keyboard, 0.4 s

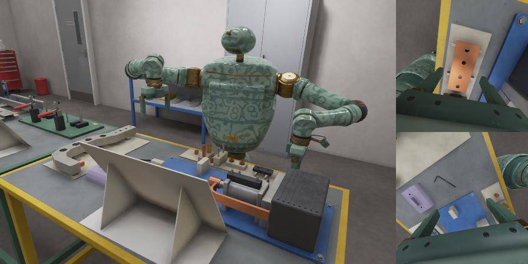R -180 327 1073, 0 100 0, 74 0 67, 110. L 393 497 880, 0 100 0, -52 0 -86, 86. Base. Camera 545, 1 36 93, 100 -2 0

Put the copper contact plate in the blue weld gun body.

L> d1 f24
